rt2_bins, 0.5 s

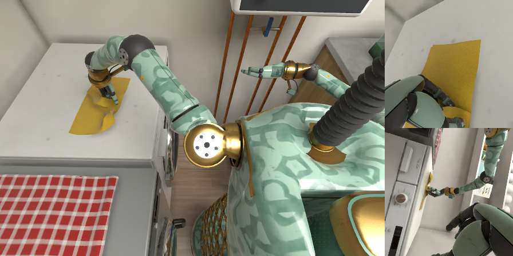R 469 9 949, 64 64 -42, -52 77 38, 28, tips 13 11 104, 13 68 106, 5 37 62. L 378 501 875, -20 -24 -95, -61 -73 31, 9, tips 13 -24 105, 13 -55 106, 5 -36 62. Camera -115 217 1439, 56 -1 -83, 1 -100 2

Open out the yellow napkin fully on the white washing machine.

0 128 128 128 128 128 128 164 128 128 128 128 128 128 128 128 128 126 127 127 128 128 128 255 128 123 128 129 135 128 128 128 128
